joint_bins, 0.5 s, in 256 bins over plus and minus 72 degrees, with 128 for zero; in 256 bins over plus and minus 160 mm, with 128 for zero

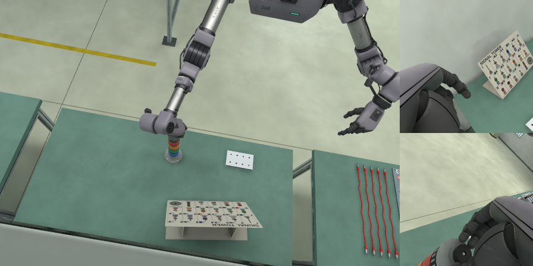R joints 55 14 27 35 -108 -132, 542 -348 322, 0 0 -100, -53 85 0, 29, tips 15 25 124, 22 69 126, 5 68 125, -11 40 66, -27 38 59. L joints 17 45 126 61 -91 24, 480 325 554, -8 -24 -97, -97 23 3, 48, tips 15 -3 124, 24 -90 126, 5 -43 74, -11 -40 66, -27 -38 59. Torso joints 720. Base. Camera 1040 -267 1452, -42 3 -91, -15 98 10

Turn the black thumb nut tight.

114 132 156 143 126 154 54 128 133 127 128 122 127 128 124 127 128 128 128 128 128 128 128 128 128 128 128 128 128 128 128 128 128 128 128 128 128 128 128 128 128 128 128 128 128 128 128 128
